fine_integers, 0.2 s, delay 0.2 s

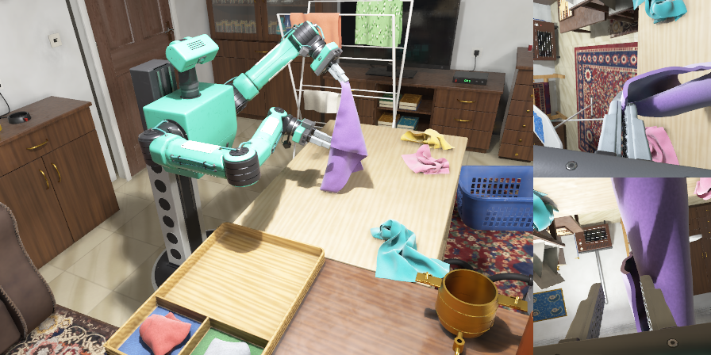R 589 69 1002, 93 12 -34, -12 99 1, 37. L 622 123 1216, 74 -19 -64, -62 17 -76, 3. Base. Camera 1065 -1219 1668, -43 75 -51, 88 46 -7
58921,6853,100224,-1105,19143,891,3745,62164,12270,121621,-15000,19488,-9033,308,0,0,0

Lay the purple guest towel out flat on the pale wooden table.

60774,7257,99457,-1130,19165,905,3745,62147,12285,121691,-14978,19507,-9003,0,12,5,2
